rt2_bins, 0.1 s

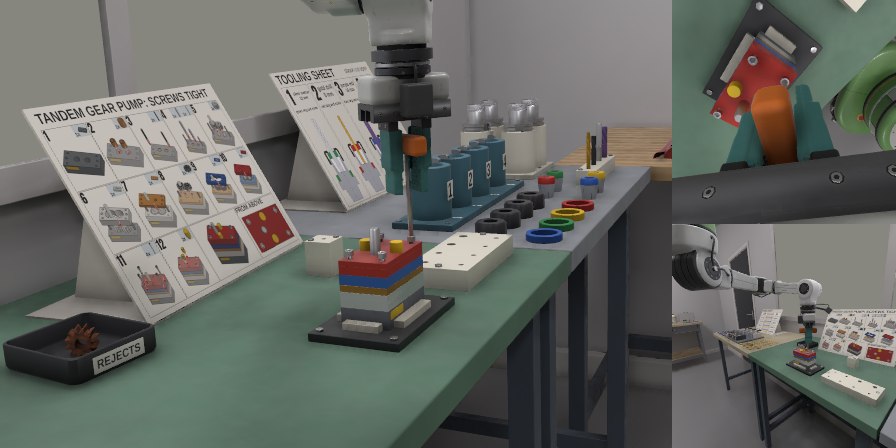R 623 -266 998, 0 0 -100, -91 -41 0, 21. Base. Camera 612 724 1169, 10 -97 -21, -99 -8 -6

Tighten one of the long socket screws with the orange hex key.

0 127 128 128 128 128 104 255 128 128 128
